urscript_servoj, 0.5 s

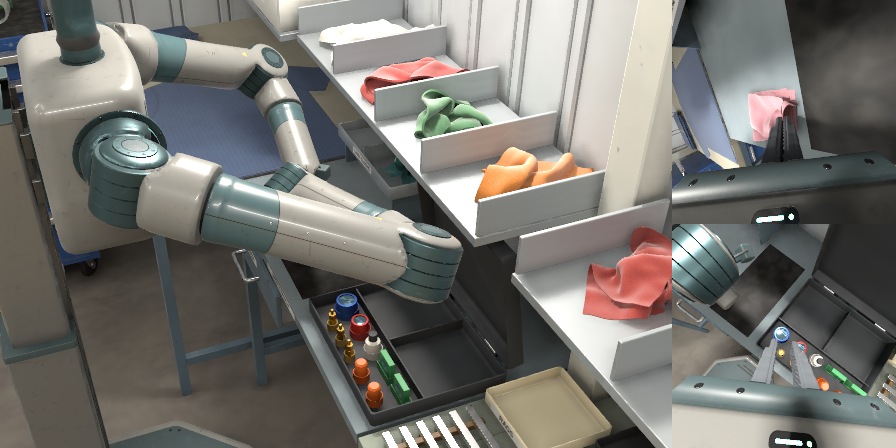R joints 74 31 -106 140 38 -82 84, 439 -56 170, 36 21 -91, 50 -87 0, 24. L joints 67 25 -114 106 56 -104 88, 466 246 30, 6 61 -79, -7 -79 -61, 2. Torso joints 784. Base. Camera 7 -1286 1191, 28 77 -58, 94 -35 -2
servoj([1.2982, 0.5414, -1.8438, 2.4376, 0.6644, -1.4356, 1.4711]) # right
rq_move(206) # right
servoj([1.1669, 0.4286, -1.9896, 1.8462, 0.9779, -1.8114, 1.5385]) # left
rq_move(251) # left
set_torso([0.784])
set_base([0.000, 0.000, 0.0000])

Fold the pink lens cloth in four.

servoj([1.1696, 0.4279, -1.9905, 1.8482, 0.9821, -1.8120, 1.5401]) # left
rq_move(211) # left
set_base([0.000, 0.000, 0.0001])
